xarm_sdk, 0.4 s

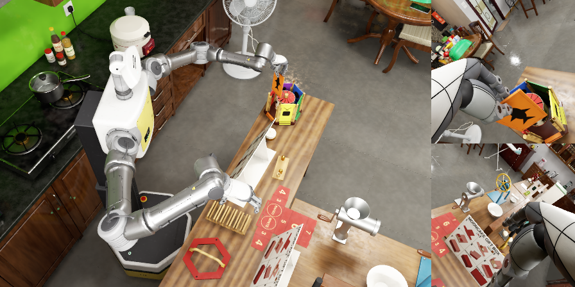R 559 -399 643, 0 0 -100, 100 0 0, 104, tips 9 -10 133, 25 112 135, 6 113 135, -11 113 131. L 717 569 365, 4 3 -100, -81 -58 -5, 0, tips 17 -42 134, 26 -58 135, 8 -58 135, -11 -47 60. Base. Camera 545 -1088 1898, -6 60 -80, 99 12 1
right.set_servo_cartesian([559.0, -398.7, 642.9, -179.8, 0.1, 90.0])
right.set_gripper_position(850)
right.move_thumb(8.8, -9.9, 133.1)
right.move_index(24.9, 112.3, 134.9)
right.move_middle(6.5, 112.6, 135.3)
right.move_ring(-11.4, 113.1, 131.3)
left.set_servo_cartesian([716.7, 568.6, 365.4, -177.3, -0.1, -54.5])
left.set_gripper_position(0)
left.move_thumb(17.2, -42.4, 134.1)
left.move_index(25.9, -58.5, 135.2)
left.move_middle(7.5, -57.8, 135.3)
left.move_ring(-10.7, -47.0, 60.2)
base.move(0.0, 0.0, 0.0)

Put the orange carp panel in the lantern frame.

right.set_servo_cartesian([558.8, -398.8, 642.9, -179.8, 0.0, 90.0])
right.move_index(24.9, 112.2, 134.9)
right.move_middle(6.5, 112.5, 135.3)
right.move_ring(-11.4, 113.0, 131.4)
left.set_servo_cartesian([718.1, 567.3, 356.8, -176.4, 0.9, -54.7])
left.move_thumb(19.2, -58.3, 128.1)
left.move_index(23.4, -50.0, 131.7)
left.move_middle(6.4, -49.2, 131.1)
left.move_ring(-10.7, -47.1, 60.2)
